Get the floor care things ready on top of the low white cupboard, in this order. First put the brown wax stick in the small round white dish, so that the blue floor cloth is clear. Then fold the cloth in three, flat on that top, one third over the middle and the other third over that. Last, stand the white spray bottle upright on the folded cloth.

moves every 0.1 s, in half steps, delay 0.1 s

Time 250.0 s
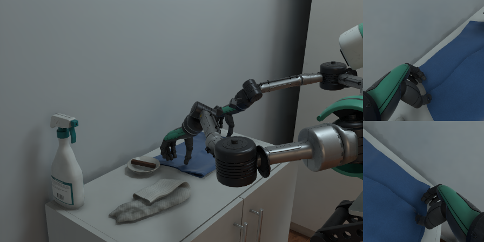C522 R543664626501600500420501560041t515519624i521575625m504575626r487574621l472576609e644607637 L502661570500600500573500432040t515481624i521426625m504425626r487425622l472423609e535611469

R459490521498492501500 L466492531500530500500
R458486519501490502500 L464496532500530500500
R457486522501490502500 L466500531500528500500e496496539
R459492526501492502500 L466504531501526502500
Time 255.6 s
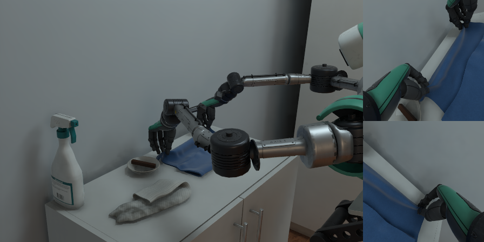C522 R529659634500600499414501550000t516537625i522552626m509552626r487547622l472549610e635608631 L492658580500600499545499411001t516463625i522447626m508446626r487453622l472451609e533611481

R544458475500508500500 L540466477500470500500
R550476470500510500500 L544480475499466498500
R553490467500510500500e535486519 L545490474499468498500
R553508467499506498500 L547504469499478498500e505492467
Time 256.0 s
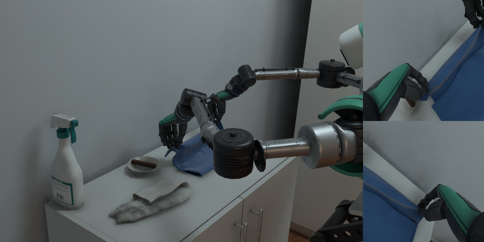C522 R539652629499600500417499555000t516537625i522552626m509552626r487547622l472549610e642605635 L501651575500600500563500422001t515463625i522447626m508446627r487453622l472451609e534608474

R550524466 L552518465500490500500
R542534467 L548530465
R535538471 L542542467
R526536479 L530540475499500498500
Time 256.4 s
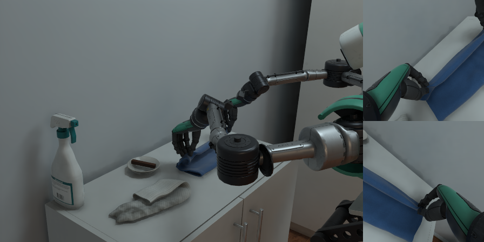C522 R548657622500600500418500557000t516537625i522552626m509552626r487547622l472549610e649605638 L511656568500600500569500427001t515462625i522447626m508446627r487453622l472451609e535608466

R518532487 L521534484
R509520491 L512520492
hold
hold
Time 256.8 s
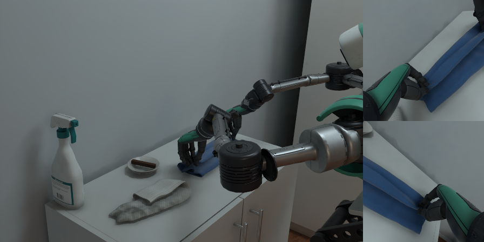C522 R552662619500600500418500557000t516537625i522552626m509552626r487547622l472549610e651608639 L515662565500600500569500428001t515462625i522447626m508446627r487453622l472451609e536610462

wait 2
Rt504540479i497478490m496489494r500503500l500502500 Lt505460479i497520490m497512493r500497500l500498500
Rt501518492i498495497m496501498r500508500l498510501 Lt502482492i499504497m496501497r499489501l498490501
Rt500492498i499515499m497517500r498526502l499522501 Lt500508499i499485500m497486499r499479501l499478501
Rt500482499i500521499m499520500r499528501l500520500 Lt500519500i499480500m498486499r500480500l500477500
